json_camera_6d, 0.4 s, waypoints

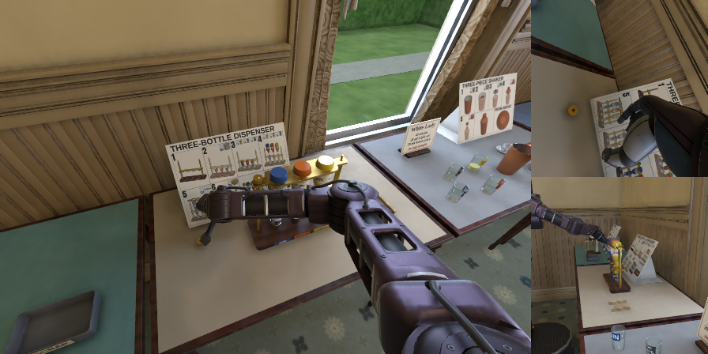R -150 115 689, 15 48 86, -81 -44 39, 29, tips 13 11 104, 13 67 105, 5 36 62, -8 34 55, -18 33 50. Base. Head -23 43. Camera 708, 0 -73 -68
{"arm": {"position": [-0.150, 0.115, 0.689], "rotation": [-0.572, 0.753, -0.324, -0.806, -0.444, 0.391], "gripper": 0.029, "thumb": [0.013, 0.011, 0.104], "index": [0.013, 0.067, 0.105], "middle": [0.005, 0.036, 0.062], "ring": [-0.008, 0.034, 0.055], "little": [-0.018, 0.033, 0.050]}, "base": [0.000, 0.000, 0.000], "head": [-0.398, 0.752]}

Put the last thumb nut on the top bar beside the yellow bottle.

{"arm": {"position": [-0.217, 0.189, 0.761], "rotation": [-0.738, 0.465, -0.489, -0.675, -0.505, 0.538], "gripper": 0.028, "thumb": [0.013, 0.011, 0.104], "index": [0.013, 0.068, 0.105], "middle": [0.005, 0.036, 0.062], "ring": [-0.008, 0.034, 0.055], "little": [-0.017, 0.033, 0.050]}, "base": [0.000, 0.000, 0.000], "head": [-0.397, 0.752]}
